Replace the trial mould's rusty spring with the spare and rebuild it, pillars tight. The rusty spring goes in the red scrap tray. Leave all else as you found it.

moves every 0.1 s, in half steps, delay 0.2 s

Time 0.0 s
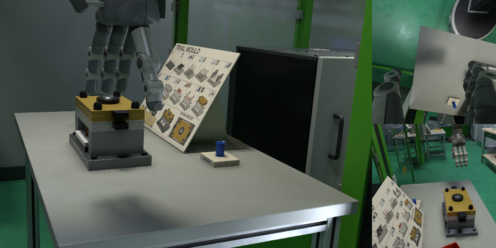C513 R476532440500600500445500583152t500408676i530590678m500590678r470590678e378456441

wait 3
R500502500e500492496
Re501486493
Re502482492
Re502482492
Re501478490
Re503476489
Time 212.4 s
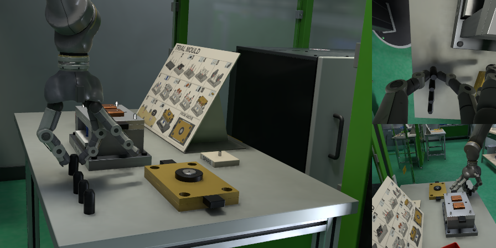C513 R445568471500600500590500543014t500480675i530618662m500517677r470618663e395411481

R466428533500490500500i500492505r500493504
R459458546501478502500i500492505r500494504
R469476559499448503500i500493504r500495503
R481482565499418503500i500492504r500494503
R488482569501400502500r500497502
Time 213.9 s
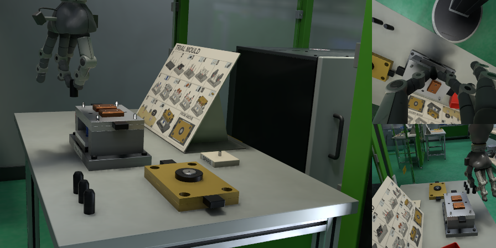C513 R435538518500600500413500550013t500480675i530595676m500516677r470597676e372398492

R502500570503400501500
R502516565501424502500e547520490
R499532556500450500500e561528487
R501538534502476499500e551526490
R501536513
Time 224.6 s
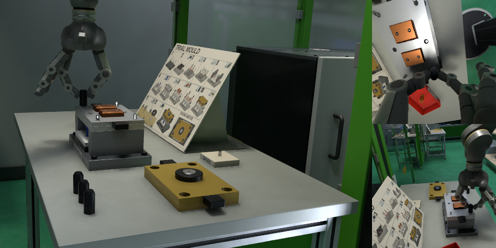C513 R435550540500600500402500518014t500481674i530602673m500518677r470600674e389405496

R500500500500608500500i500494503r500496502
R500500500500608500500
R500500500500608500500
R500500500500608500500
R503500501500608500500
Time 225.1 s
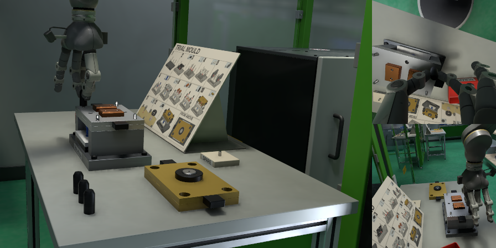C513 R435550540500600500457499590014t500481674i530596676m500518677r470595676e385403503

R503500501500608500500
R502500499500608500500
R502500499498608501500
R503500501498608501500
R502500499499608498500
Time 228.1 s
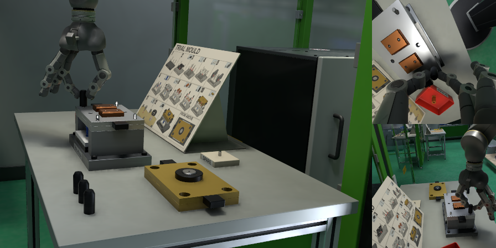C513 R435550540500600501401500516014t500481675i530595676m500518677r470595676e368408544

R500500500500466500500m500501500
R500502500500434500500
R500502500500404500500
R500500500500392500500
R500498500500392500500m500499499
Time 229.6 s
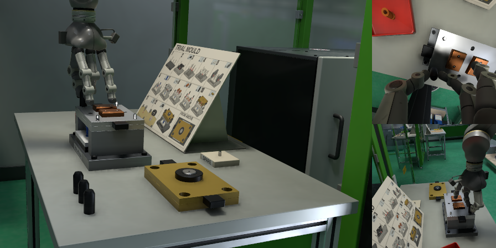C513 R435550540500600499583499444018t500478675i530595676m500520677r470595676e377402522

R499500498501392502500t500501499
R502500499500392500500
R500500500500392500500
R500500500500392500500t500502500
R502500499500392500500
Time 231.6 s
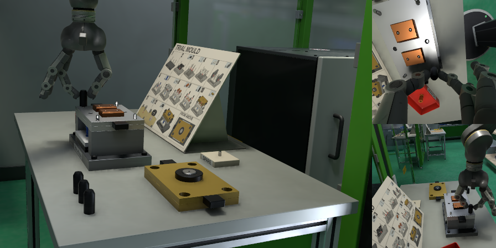C513 R435550540500600500408500462018t500479674i530595676m500520677r470595676e390406494

R500500500500498500500m500498499
Rm500498499
hold
Rt500500501i500529481m500497499r500529481
Rt500506498i500524485m500487495r500525485
R500500500500502500500t500513495i500511493m500477490r500512493
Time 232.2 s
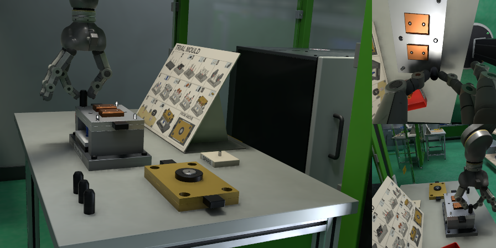C513 R435550540500600500409500458018t500479675i530610668m500520677r470609669e390406493

Rt500516494i500492505m500474489r500494504
R501498502500504500500i500492505r500492506
R501498502500516500500i500492505r500492505
R500500500500534500500t500515494i500492505m500475489r500492505
R500500500500566500500i500493504
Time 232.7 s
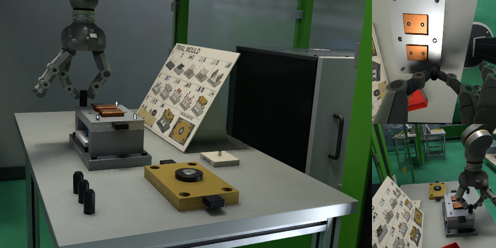C513 R435550540500600500407500464014t500481674i530608669m500518677r470610669e390406493

R500500500500596500500i500492504r500494504
R501500502500608500500i500492504r500495503
R501500502500608500500
R501500502500608500500i500496502r500499500
R501500502499608498500
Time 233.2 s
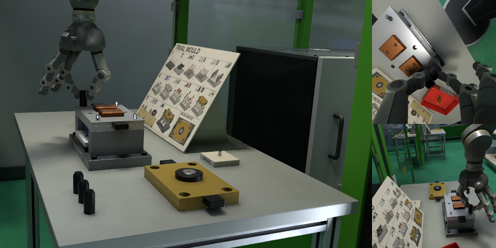C513 R435550540499600500412499548014t500481674i530597675m500518677r470601674e387404500

R503500501499608498500r500499500
R503500501500608500500r500497501
R503500501500608500500
R503500501500608500500r500496502
R503500501500608500500
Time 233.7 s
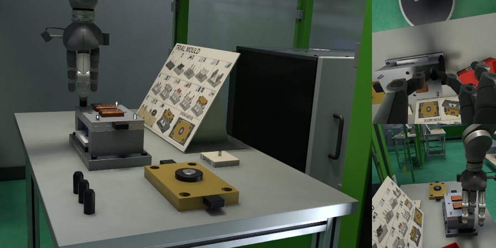C513 R434550540500600500508500600014t500480674i530595676m500517677r470597675e384403507

R502500499500608500500
R502500499500608500500
R502500499500608500500
R502500499500608500500
R502500499498608501500
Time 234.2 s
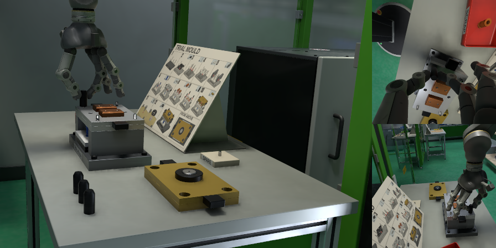C513 R435550540500600501586500551014t500480674i530595676m500517677r470595676e381402514

R502500499498606501500
R502500499499608498500e490500519
R502500499499608498500
R501500497500608500500
R500500500500608500500
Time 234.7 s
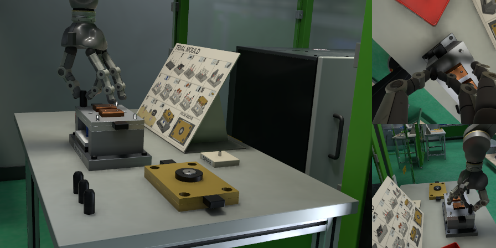C513 R435550540500600500587500451014t500480674i530595676m500517677r470595676e378403521

R500500500500608500500
R500500500500608500500
R500500500500608500500
R500500500500608500500
R500500500500608500500
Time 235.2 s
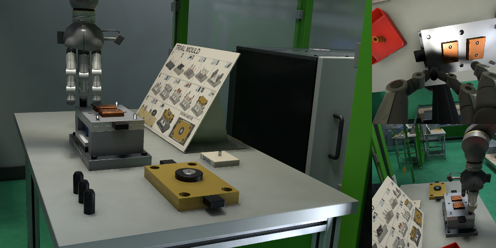C513 R435550540500600500491500400014t500480674i530595676m500517677r470595676e375403528

R500500500500608500500
R500500500498608501500
R500500500498608501500
R500500500500608500500
R500500500500608500500e485514536
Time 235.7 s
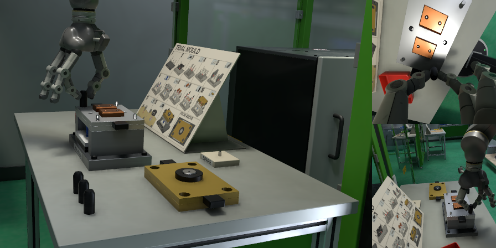C513 R435551540499600500414499449014t500480674i530595676m500517677r470595676e371406538

R501500502500600500500
R501500502499560498500
R501500502499520498500
R503500501500502500500
hold
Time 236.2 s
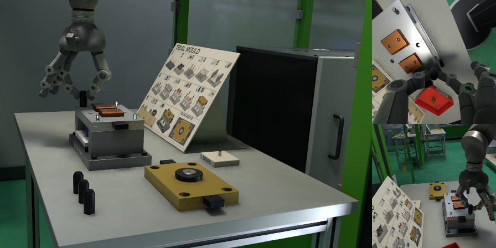C513 R435551540500600500402500517014t500480674i530595676m500517677r470595676e368409546

Rt500512495m500481492
Rt500504499m500493498
R501500502500494500500t500499500m500501500e498504505
R501500502500482500500t500498500m500501500e498504508
R500500500500462500500
R500502500500428500500
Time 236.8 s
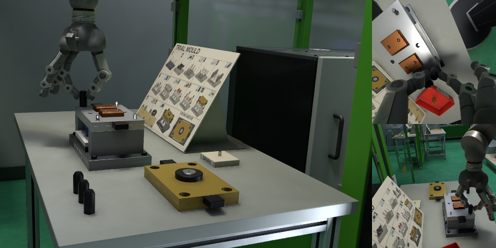C513 R435550540500600500401500514017t500479675i530595676m500520677r470595676e367409547

R499502498500400500500
R501500497500386500500
R500498500500384500500
R500498500500384500500
R500500500500386500500
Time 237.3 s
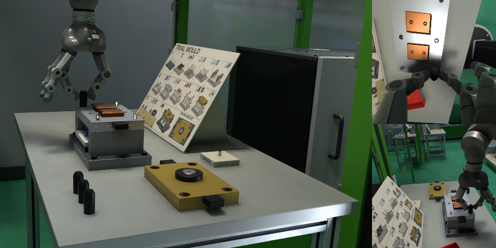C513 R435551540500600500423500436019t500478675i530595676m500520677r470595676e372406537

R500500500501386502500
R500500500501386502500
R500500500500386500500t500501500
R500498500500386500500
R499498498501388502500
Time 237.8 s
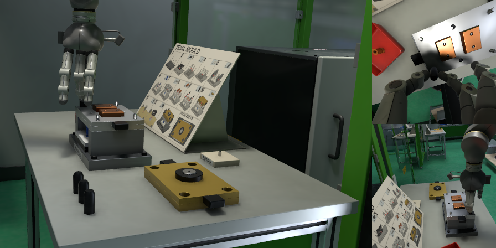C513 R435551540500600499524500403019t500478675i530595676m500520677r470595676e376404528

R499500498501390502500
R500500500500392500500
R500500500500390500500t500502499
R500500500501390502500
R502500499501392502500
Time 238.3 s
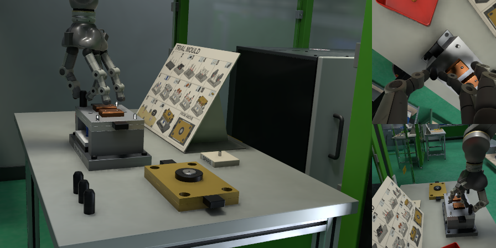C513 R435551540500600499597499475019t500478675i530595676m500520677r470595676e379403520

R502500499500392500500
R500498500500392500500
R500498500500390500500
R502500499500390500500
R502500499501392502500
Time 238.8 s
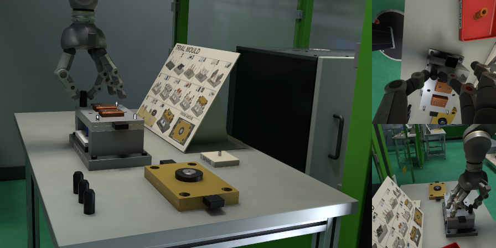C513 R435550540500600500569500572018t500478674i530595676m500520677r470595676e381402513

R500500500501392502500
R500500500500390500500
R500500500500390500500
R500502500500390500500m500499499
R500502500500392500500m500498499
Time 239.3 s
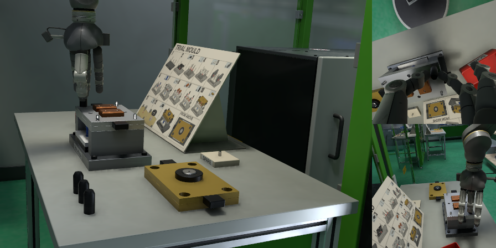C513 R435550540500600500470500595018t500479674i530595676m500520677r470595676e385403506

R499500498500394500500
R500498500500404500500
R500500500500412500500
R500500500500410500500e516510463
R500500500500400500500
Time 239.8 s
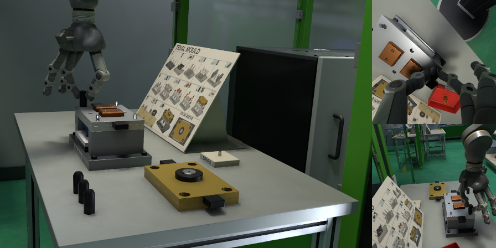C513 R435551540500600500402500519018t500479674i530595676m500520677r470595677e388405499

R502500499500414500500m500497500
R500500500500456500500
hold
Rt500501500
hold
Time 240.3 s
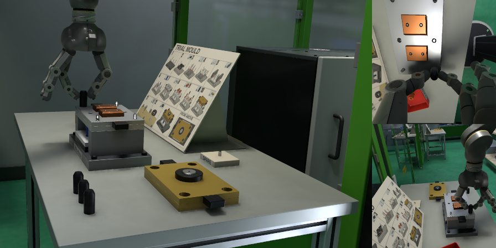C513 R435550540500600500408500462017t500479674i530595676m500519677r470595677e391406493

Rt500506498i500527483m500486495r500527483
Rt500517493i500521488m500470486r500521487
Rt500527487i500509495m500457475r500508495
R503500501500502500500i500492505r500495503
R503500501500510500500t500527487i500492505m500458475r500492505
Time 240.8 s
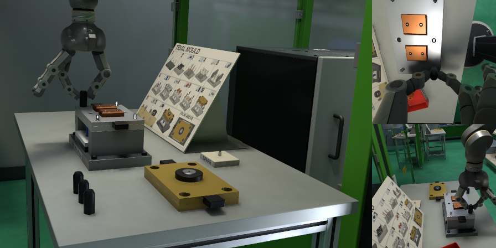C513 R435551540500600500407500462013t500480674i530615665m500517677r470614666e391406493

R501500502500522500500i500492505r500492505
R501500502500546500500i500492505r500492505
R500500500502580499500i500492505r500492505
R500500500502602499500i500492504r500493503
R501500502500608500500
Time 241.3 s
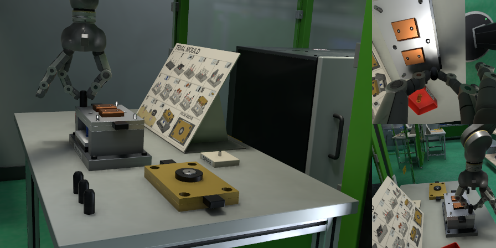C513 R435551540500600500400500509013t500481674i530600674m500517677r470601674e389405496

R501500502500608500500
R501500502500608500500i500498501r500497501
R503500501500608500500
R503500501498608501500
R503500501497608499500
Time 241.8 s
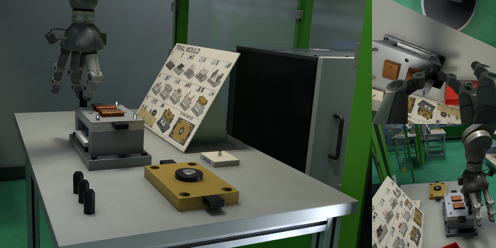C513 R435551540500600501449499586013t500481674i530595676m500517677r470595676e386404503

R503500501499608498500
R502500499500608500500
R502500499500608500500
R502500499499608498500
R502500499499608498500
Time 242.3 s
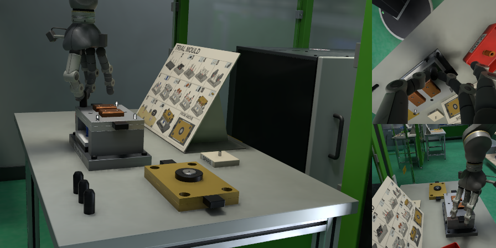C513 R434551540500600500558500582013t500481674i530595676m500517677r470595676e383403511

R502500499500608500500
R502500499500608500500
R502500499500608500500
R502500499500608500500
R502500499500608500500
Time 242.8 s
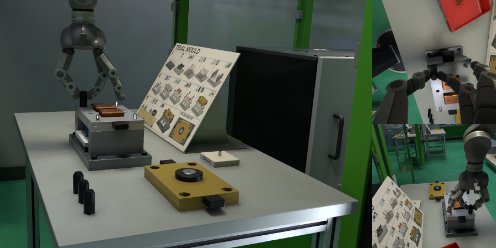C513 R435551540501600500600499491013t500481674i530595676m500517677r470595676e379402518

R502500499500608500500
R502500499501606502500
R502500499501608502500
R502500499498608501500
R500500500498608501500
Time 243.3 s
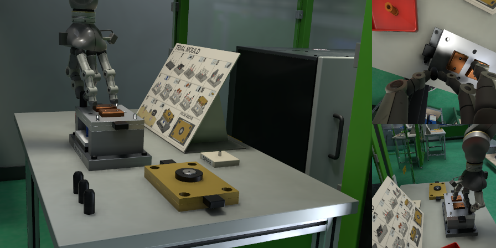C513 R435551540500600500542500409013t500481674i530595676m500517677r470595676e377403525

R500500500500596500500
R500500500500570500500
R500500500500542500500
R500500500500518500500
hold
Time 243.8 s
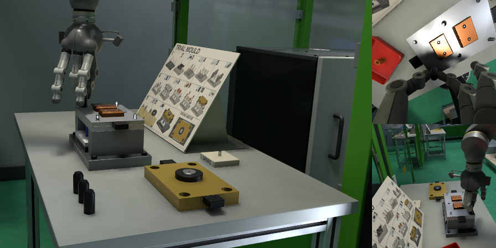C513 R435551540500600500475500403013t500481674i530595676m500517677r470595676e374404531

hold
R500500500500518500500
R500500500500542500500
R500500500500566500500
R500500500500586500500e491506521
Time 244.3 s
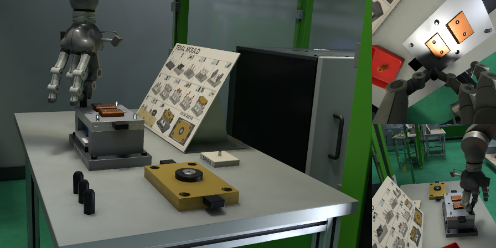C513 R435551540500600500454500411013t500481674i530595676m500517677r470595676e373405533

R500500500500596500500
R500500500500598500500
R500500500499598498500
R500500500499594498500
R500500500500574500500e483518544
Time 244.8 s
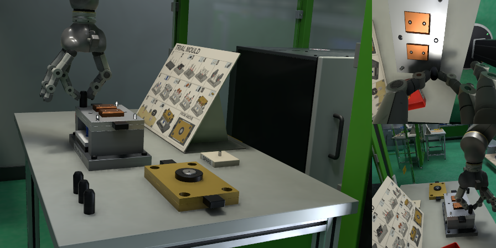C513 R435551540500600500401500483013t500481674i530595676m500517677r470595676e370407542

R500500500500552500500e482522549
R501500502500526500500
hold
hold
Rt500520491m500467483e495504507
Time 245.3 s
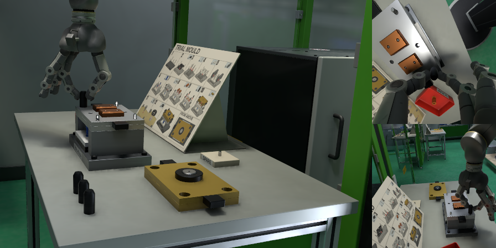C513 R435551540499600500401499517013t500481674i530595676m500517677r470595676e367411550

R500500500499494498500t500507498m500488496e493508513
R503500501499482498500t500499500m500501500e494506510
R503500501500466500500t500498500m500501500
R500500500500446500500
R500500500500428500500
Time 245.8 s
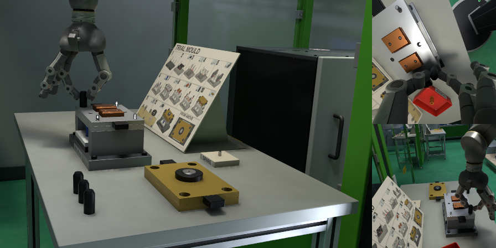C513 R435551540500600500400500503017t500479674i530595676m500520677r470595676e366412551

R499500498500420500500i500502499m500499500r500502499
R502500499500420500500
R500500500500420500500m500499499
R500500500500426500500
R500500500500456500500
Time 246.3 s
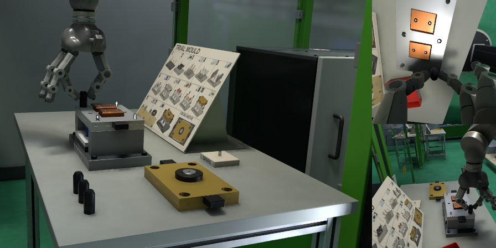C513 R435551540500600500429500430018t500478674i530596676m500520677r470596675e369408542

R500500500500486500500
hold
Rt500501500
Ri500528482m500495498r500528482
Rt500513496i500522486m500477491r500523487
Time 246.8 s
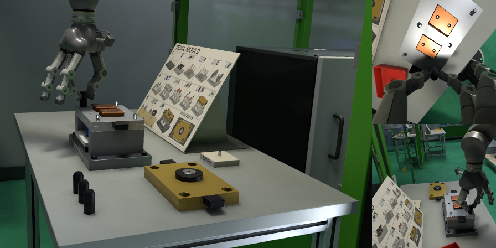C513 R435551540500600499439500421018t500478674i530598675m500520677r470597675e370407540

Rt500524490i500509494m500463481r500510494
Rt500525488i500496503m500462479r500492505
R501498502501504502500t500520491i500495504m500469485r500492506
R500498500501518502500t500515494i500496503m500476490r500492505
R500498500502530499500t500512496m500480492r500492505
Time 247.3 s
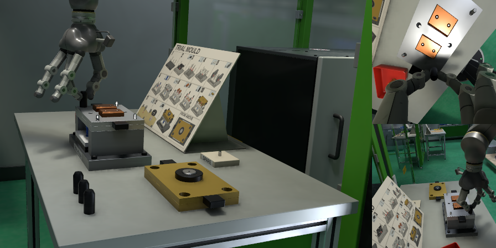C513 R435551540499600500436499423013t500481674i530609670m500517676r470610668e371407540

R498498501501534497500i500498501r500492505
R500500500500536500500t500516494m500475489r500492505
R501500502500540500500t500519492i500501499m500470486r500494503
R501500502500540500500t500522490i500498501m500466483r500497501
R498500501500526500500t500524488i500497502m500462479r500499500
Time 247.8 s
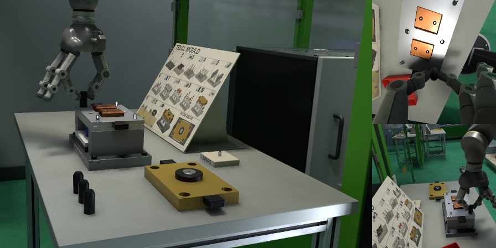C513 R435551540500600500413500450013t500481674i530606671m500518677r470598675e369408544

Rt500527486i500496502m500458475r500498501
Rm500459476r500496501
hold
R501498502500502500500i500497501
R501498502500512500500
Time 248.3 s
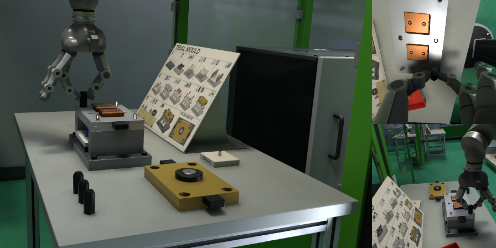C513 R435551540500600500410500457013t500481674i530602673m500517676r470594676e368409545

R499500503500524500500i500496502
R499498503500530500500i500496502
R501498502500530500500
R501500502502528499500
R499498503502526499500
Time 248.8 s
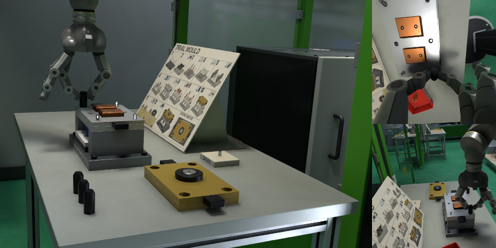C513 R435551540500600500402499480013t500481674i530596676m500517676r470594676e367411549

R501498502500518500500
hold
hold
R501498502500512500500
R501498502499524498500
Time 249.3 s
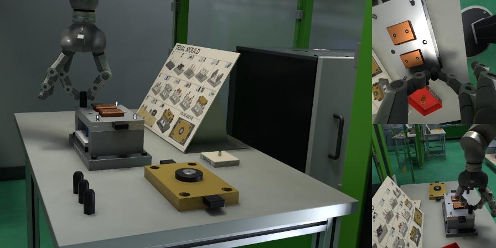C513 R435551540499600500400499491013t500481674i530596676m500517676r470594676e367411550

R501498502499528498500
R501498502502530499500
R501500502502530499500
R501498502500528500500e485518531
R501498502500516500500
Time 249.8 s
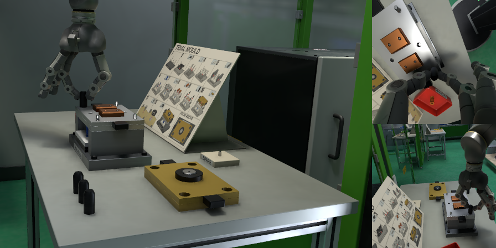C513 R435551540500600500402500520013t500481674i530596676m500517676r470594676e365414554

hold
hold
Rt500514494m500477490e494506510
R501498502499496498500t500499500m500499500
R501498502499484498500t500498500m500501500e494506510
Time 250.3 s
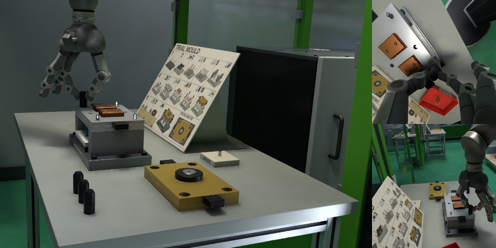C513 R435551540500600500403499524013t500481674i530596676m500517677r470594676e363416558

R501500502500466500500
R501502502500442500500
R500500500500422500500i500502499r500502499
R501498497500414500500m500499500
R500500500500412500500
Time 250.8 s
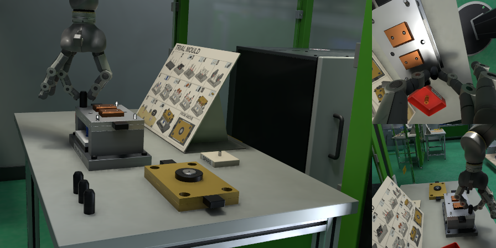C513 R435551540500600500403500474018t500478674i530597676m500520677r470595676e365414554

R500500500500412500500
R500498500500420500500t500501500
R500498500500452500500
Rm500498499
hold
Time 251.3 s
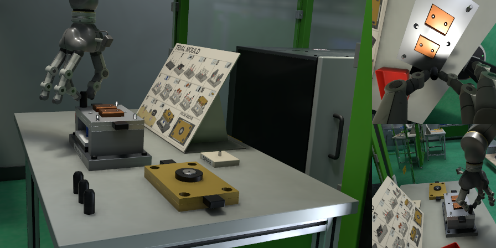C513 R435551540500600500439500421018t500479675i530598675m500520677r470596675e368409545

hold
Rt500502500i500526482m500494499r500528482
R500500500t500514495i500521487m500477491r500523487
Rt500524489i500509494m500462480r500510494
R500500500500504500500t500528486i500492505m500458475r500493505
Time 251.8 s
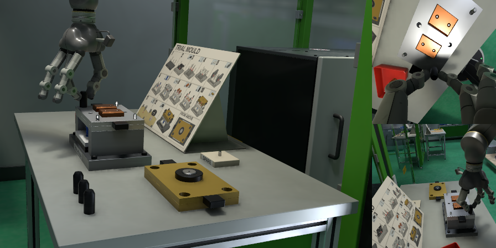C513 R435551540500600500438500421014t500480674i530617663m500518677r470618663e368409545

R500500500500516500500t500528486i500492506m500458475r500492506
R500500500502530499500i500492505r500492505
R500500500502536499500i500492505r500492505
R500500500500536500500i500492505r500492505
R500500500500540500500i500492505r500492505
